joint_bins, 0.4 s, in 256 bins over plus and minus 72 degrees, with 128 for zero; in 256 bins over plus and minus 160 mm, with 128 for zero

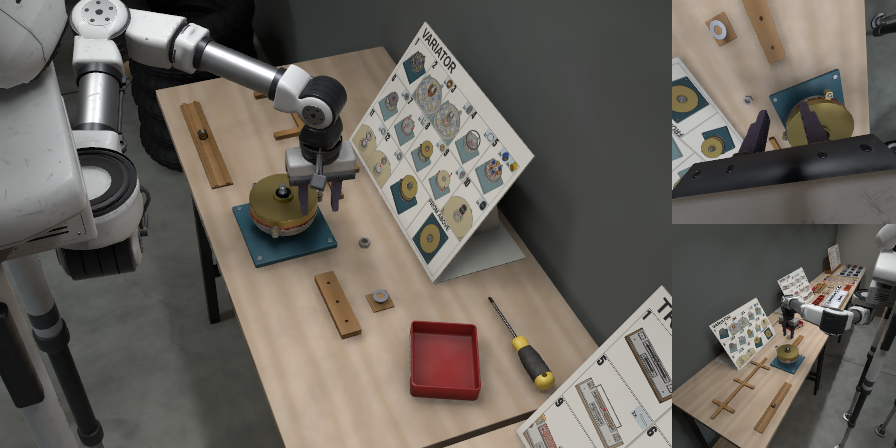R joints -82 107 91 125 77 80 -122, 610 128 971, 0 0 -100, -99 16 0, 42. Torso joints 669. Base. Camera 248 -831 1982, 26 64 -72, 93 -36 3

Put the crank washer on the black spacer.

156 123 137 122 135 125 114 98 128 128 128 128
